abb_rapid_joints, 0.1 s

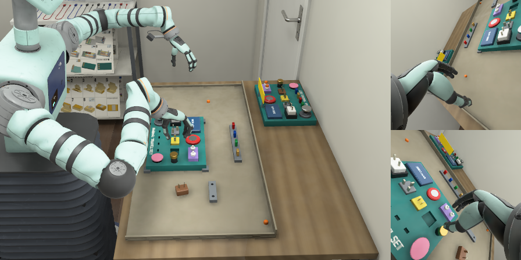R joints 68 44 -54 125 77 -113 106, 468 -58 915, 1 0 -100, 97 24 1, 39, tips 12 14 105, 18 65 106, 4 65 105. L joints 26 80 -6 113 106 -76 21, 485 345 947, 0 0 -100, -85 52 0, 65, tips 13 0 104, 18 -78 105, 3 -77 105. Torso joints 205. Base. Camera 513 -1069 1670, 1 81 -59, 100 -2 -1
T_ROB_R: MoveAbsJ [67.6,43.7,-54.0,124.6,76.9,-112.7,105.7], vmax, fine, tool0;
T_ROB_R: g_MoveTo 38.7;
T_ROB_R: Set_thumb [12.3,13.8,104.5];
T_ROB_R: Set_index [18.1,65.2,105.6];
T_ROB_R: Set_middle [3.6,64.9,105.2];
T_ROB_L: MoveAbsJ [26.0,79.6,-6.5,112.5,105.5,-76.2,21.4], vmax, fine, tool0;
T_ROB_L: g_MoveTo 64.6;
T_ROB_L: Set_thumb [12.5,-0.5,104.5];
T_ROB_L: Set_index [17.8,-77.8,105.5];
T_ROB_L: Set_middle [3.3,-77.5,105.3];
Set_torso [205.1];
Set_base [0.0,0.0,0.0];

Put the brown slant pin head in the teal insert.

T_ROB_R: MoveAbsJ [62.6,53.6,-47.7,127.5,78.5,-103.5,92.2], vmax, fine, tool0;
T_ROB_R: Set_thumb [12.3,13.9,104.5];
T_ROB_R: Set_index [18.0,64.9,105.6];
T_ROB_R: Set_middle [3.6,64.2,105.2];
T_ROB_L: g_MoveTo 64.9;
T_ROB_L: Set_thumb [12.5,-0.2,104.5];
T_ROB_L: Set_index [17.8,-77.9,105.4];
T_ROB_L: Set_middle [3.4,-77.3,105.3];
Set_base [-0.1,0.1,0.0];
